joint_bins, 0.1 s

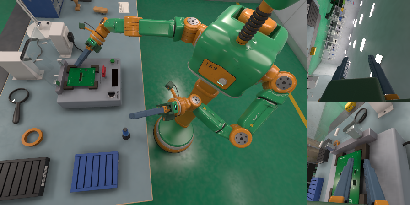R joints 90 49 128 56 128 79 -59, 392 -554 106, 86 -6 -51, -47 -47 -75, 20. L joints 52 10 -82 106 -44 -59 -160, 457 -120 263, 85 -49 19, 6 45 89, 40. Torso joints 874. Camera 593 7 719, -41 -22 -88, -63 77 10

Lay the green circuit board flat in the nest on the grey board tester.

131 128 125 131 127 130 128 65 128 128 128 128 128 128 128 128 128
